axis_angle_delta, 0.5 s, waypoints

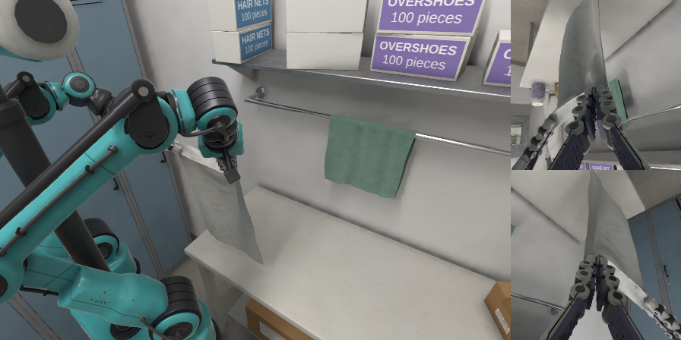R 282 -165 499, 44 37 -82, -64 76 0, 1. L 280 33 497, 50 -50 -70, 70 71 0, 1. Camera -121 -573 868, 64 52 -56, 60 -80 -7

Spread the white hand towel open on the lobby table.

right position: 0.0 -0.3 0.0; rotation: -0.02 -0.01 -1.00 1.0; gripper: 0.0
left position: 0.3 -0.3 0.0; rotation: -0.41 -0.57 -0.71 0.4; gripper: 0.0
